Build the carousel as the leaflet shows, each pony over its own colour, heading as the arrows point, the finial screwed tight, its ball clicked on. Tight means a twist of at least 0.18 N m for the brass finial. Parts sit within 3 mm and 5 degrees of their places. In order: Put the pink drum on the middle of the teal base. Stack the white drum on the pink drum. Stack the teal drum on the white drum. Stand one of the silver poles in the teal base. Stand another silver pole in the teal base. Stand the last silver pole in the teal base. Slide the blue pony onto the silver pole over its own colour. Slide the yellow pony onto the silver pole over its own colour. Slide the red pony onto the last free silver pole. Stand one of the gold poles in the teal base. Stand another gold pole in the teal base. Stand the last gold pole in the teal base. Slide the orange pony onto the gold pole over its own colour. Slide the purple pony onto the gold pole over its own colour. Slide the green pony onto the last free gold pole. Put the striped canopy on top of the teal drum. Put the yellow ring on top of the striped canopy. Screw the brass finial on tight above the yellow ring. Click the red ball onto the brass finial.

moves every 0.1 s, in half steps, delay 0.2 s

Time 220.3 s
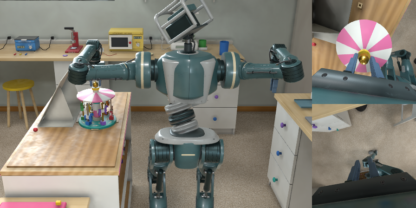C522 R655666706500600500501500400024e648615630 L422665725499600501599501511035e414625652

L500502500500388500500e502490499
L500500500500386500500
L500500500501386502500
L500500500501386502500
L502500499501386502500e503488498
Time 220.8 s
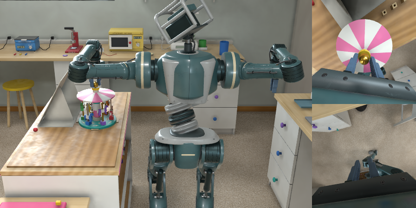C522 R654666706500600500501500400024e648615630 L421665725499600501554500584035e415621651

L500500500502384499500
L500500500502386499500
L500500500500386500500
L500500500501386502500e504484500
L500500500501386502500
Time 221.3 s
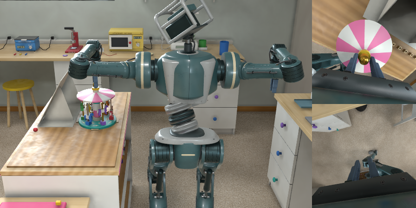C522 R654666706500600500501500400024e648615630 L421665725499600501456499590035e417616651

L500500500501386502500
L500500500500386500500
L500500500502386499500e508482497
L500500500503384501500
L500500500501384502500
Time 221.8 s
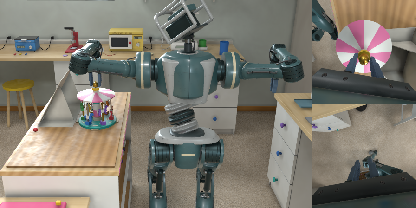C522 R655666706500600500501500400024e648615630 L421665725499600500400499509035e418611650

L500500500500386500500e507476500
L500500500500386500500
L500500500501386502500
L500500500501386502500e511474503
L500500500500386500500
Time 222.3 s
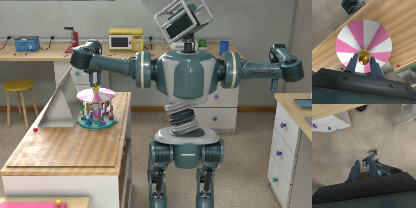C522 R654666706500600500501500400024e648615630 L421665725499600501442500419035e421604650

L500500500500386500500
L500500500501386502500
L500500500501386502500e517468504
L500498500502386499500
L499500498502386499500
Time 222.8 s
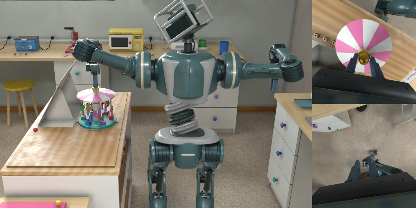C522 R655666706500600500501500400024e648615630 L421665725498600500540501408035e424596652

L500500500500402500500e515468509
L500500500500444500500
hold
hold
L500500500500502500487
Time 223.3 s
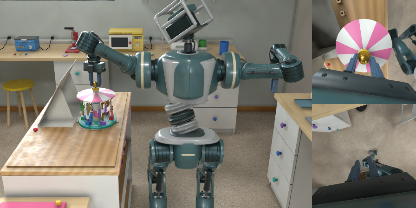C522 R655666706500600500501500400024e648615630 L421665725499600501592501461035e427590653

hold
hold
hold
L500500500500516500500
L500500500500558500493
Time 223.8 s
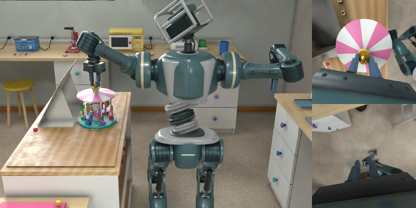C522 R655666706500600500501500400024e648615630 L421665725499600501592501461027e427590653

L500500500500596500504
L500500500500614500500
L500500500500616500500e480540491
L502500499498614501500
L502500499498614501500
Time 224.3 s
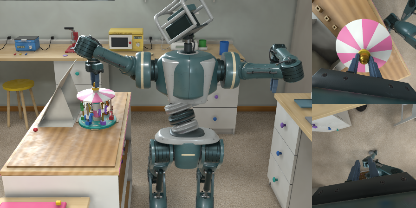C522 R654666706500600500501500400024e648615630 L421665725499600501546501411027e424598651

L502500499497616499500e485534495
L502500499499616498500
L502500499497614499500
L501500497497614499500
L501500497497616499500e488530500
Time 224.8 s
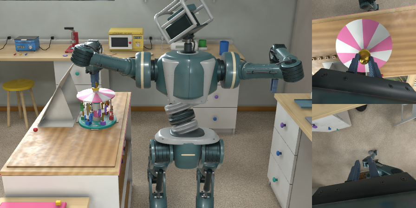C522 R654666706500600500501500400024e648615630 L421665725499600501447501415027e420606650

L501500497497616499500
L501500497497614499500
L501498497497614499500
L501498497499614498500e493524500
L500498496499614498500
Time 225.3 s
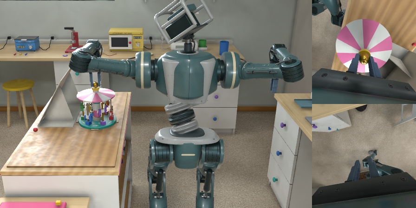C522 R655666706500600500501500400024e648615630 L422665726499600501400499502027e418612650

L499498498500616500500
L499498498498616501500
L497498499498614501500e493522504
L497498499497614499500
L497498499499614498500
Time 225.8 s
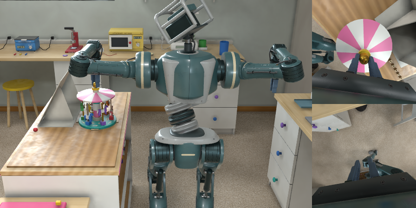C522 R655666706500600500501500400024e648615630 L422665725499600501451499587027e416618650

L497498499499614498500
L497498499500614500500e497516502
L498498501500616500500
L498498501498616501500
L498498501500614500500e495516508
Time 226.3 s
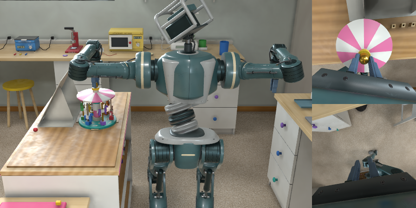C522 R655666706500600500501500400024e648615630 L422665725499600501549500587027e415622651

L498498501500614500500
L498498501500598500500
L499498503500556500500
hold
hold
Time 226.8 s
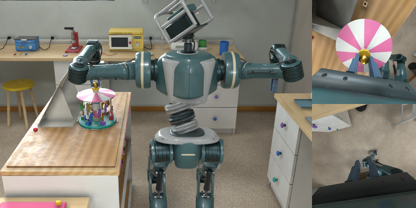C522 R654666706500600500501500400024e648615630 L422665725499600501599501511027e415625651

L499498503500500500510
L499498503500500500508
hold
hold
L499500498500496500500
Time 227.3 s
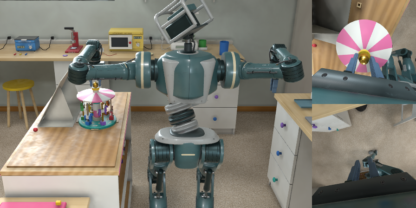C522 R655666706500600500501500400024e648615630 L421665725499600501600501507035e414625652

L499500498500462500500
L500500500501418502500e502494499
L500500500501392502500
L500500500501386502500
L500500500502384499500e503490498
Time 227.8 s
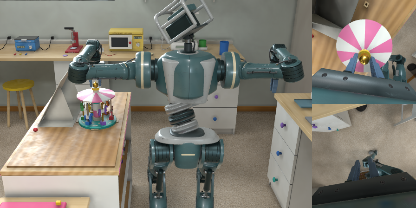C522 R655666706500600500501500400024e648615630 L421665725499600501585501553035e415623652

L500500500502384499500
L500500500501386502500
L502500499501386502500
L502500499501386502500e503488498
L500500500502384499500
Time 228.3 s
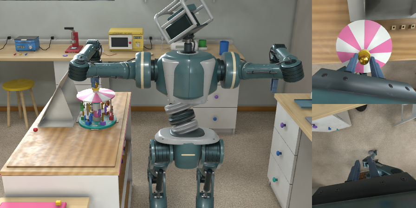C522 R654666706500600500501500400024e648615630 L421665725499600500508500600035e416619651

L498500501502384499500
L500500500501386502500
L500500500501386502500e506480499
L500500500501386502500
L500500500502384499500
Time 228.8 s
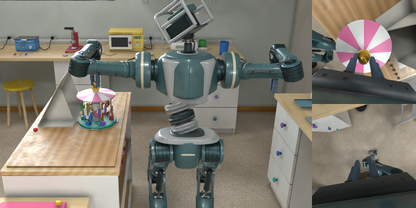C522 R655666706500600500501500400024e648615630 L422665725499600500418499558035e417614650

L500500500502384499500e506484499
L500500500501386502500
L500500500501386502500
L500500500500386500500
L500500500500384500500e508476502
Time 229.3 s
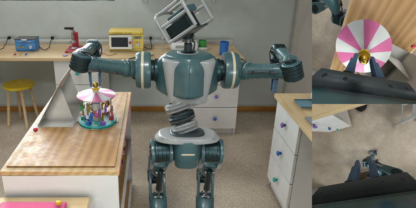C522 R654666706500600500501500400024e648615630 L421665725499600501413499450035e419609650

L500500500501384502500
L500500500501386502500
L500498500500386500500
L500500500502384499500e513472501
L500500500503384501500
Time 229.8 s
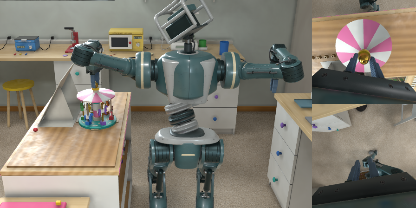C522 R655666706500600500501500400024e648615630 L421665725499600500488500401035e422601651

L500500500501386502500
L500500500500386500500e517466508
L500500500500388500500
L500500500500422500500
L500500500500466500500
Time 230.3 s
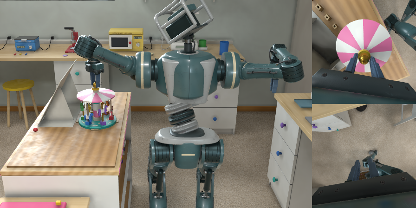C522 R655666706500600500501500400024e648615630 L421665725499600501580501440035e426592652

L500500500
L500500500500500500487
hold
hold
hold
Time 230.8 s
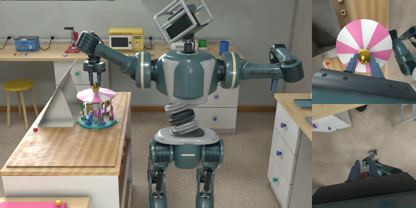C522 R655666706500600500501500400024e648615630 L422665725499600500592501461027e427590653

L498500501500504500500
L500500500500538500493
L500500500500582500504e484532489
L500500500500608500500
L500500500500614500500
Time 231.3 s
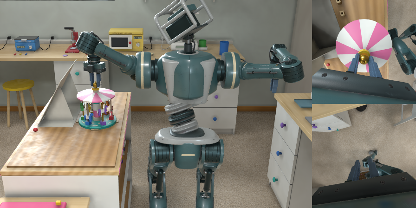C522 R655666706500600500501500400024e648615630 L422665725499600500578501437027e426593652

L500500500499614498500
L500500500499616498500e482538495
L500500500499616498500
L500500500500614500500
L500500500498614501500
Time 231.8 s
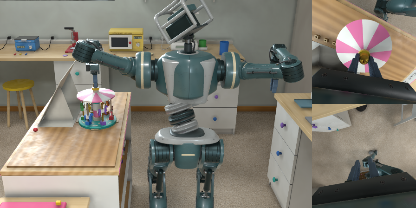C522 R655666706500600500501500400024e648615630 L422665725499600501496501400027e421603650

L500500500498616501500e488530500
L500500500497616499500
L500500500499614498500
L500500500500614500500
L500500500500616500500e491526501
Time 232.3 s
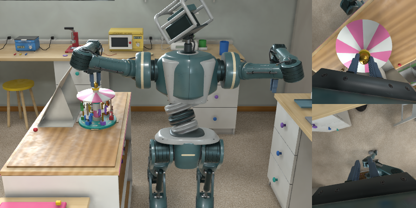C522 R654666706500600500501500400024e648615630 L422665725499600501408499461027e419610650

L500500500499616498500
L500500500499614498500
L500500500499614498500e492524503
L500500500500616500500
L500500500499616498500
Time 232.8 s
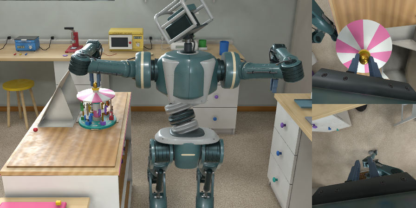C522 R655666706500600500501500400024e648615630 L422665725499600501420499560027e417616650

L500500500497614499500
L500500500497614499500e493518504
L500500500499616498500
L500500500499616498500
L500500500499614498500e495518503
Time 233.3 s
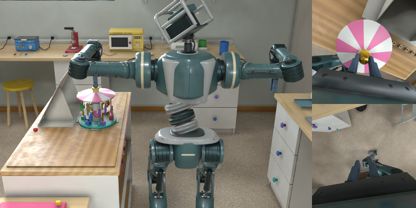C522 R655666706500600500501500400024e648615630 L422665725499600501500499600027e416620651

L498500501498614501500
L498500501498616501500
L500500500500616500500
L500500500498612501500e496516505
L500500500498578501500
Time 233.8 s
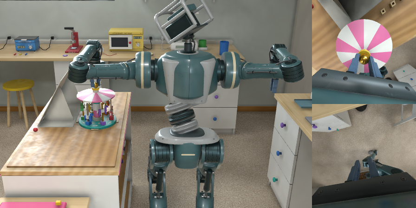C522 R655666706500600500501500400024e648615630 L422665725499600501586500551027e415624651

L500500500500534500500
hold
hold
L500500500500500500510
L500500500500500500508
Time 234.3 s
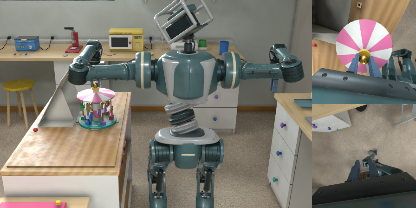C522 R655666706500600500501500400024e648615630 L422666725499600501600501508027e414625652

hold
hold
L500500500500496500500
L500500500500462500500
L500500500500420500500
L500500500500392500500e502488499
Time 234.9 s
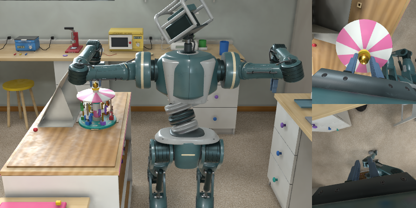C522 R655666706500600500501500400024e648615630 L422666725499600501598501518035e415625652

L498500501500386500500
L498500501501386502500
L500500500501386502500e503490493
L502500499503384501500
L500500500502384499500
